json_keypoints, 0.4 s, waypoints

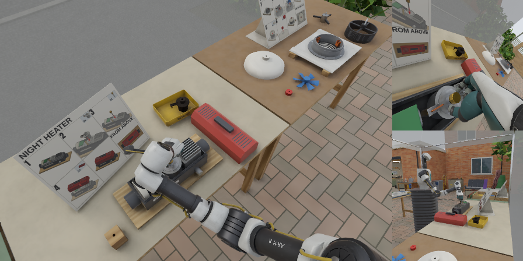R 524 -421 135, -1 0 -100, 21 -98 -1, 21, tips 16 22 124, 15 72 125, 7 44 67, -10 41 59, -22 40 53. Base. Camera 239 -42 931, 25 -54 -80, -92 -40 -1
{"arm": {"points": [524.9, -421.9, 255.5, 519.9, -401.4, 135.6, 528.4, -441.5, 135.4], "thumb": [16.0, 21.8, 124.3], "index": [14.9, 71.7, 125.3], "middle": [6.5, 43.9, 67.0], "ring": [-9.9, 41.4, 58.6], "little": [-22.0, 40.4, 53.1]}, "base": [0.0, 0.0, 0.000]}

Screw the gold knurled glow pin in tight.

{"arm": {"points": [525.8, -422.3, 255.1, 507.8, -411.3, 135.2, 543.4, -431.7, 135.0], "thumb": [15.9, 20.9, 124.4], "index": [14.9, 72.1, 125.4], "middle": [6.5, 43.4, 72.9], "ring": [-9.9, 40.8, 63.7], "little": [-21.4, 39.2, 58.0]}, "base": [0.1, 0.0, 0.000]}
